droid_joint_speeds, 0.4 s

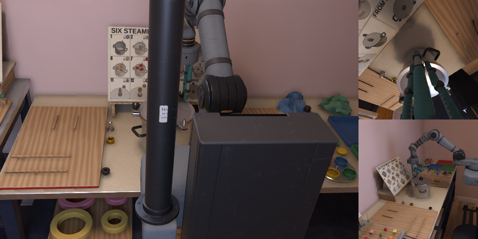R joints 2 -7 44 84 -16 60 -10, 647 31 180, 1 0 -100, -1 -100 0, 37. Torso joints 811. Base. Camera -600 219 864, 83 -12 -54, -11 -99 7

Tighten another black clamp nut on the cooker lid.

[0.00, 0.00, 0.00, 0.00, 0.00, 0.00, 0.00, 1.00, 0.000, 0.000, 0.000, 0.000]
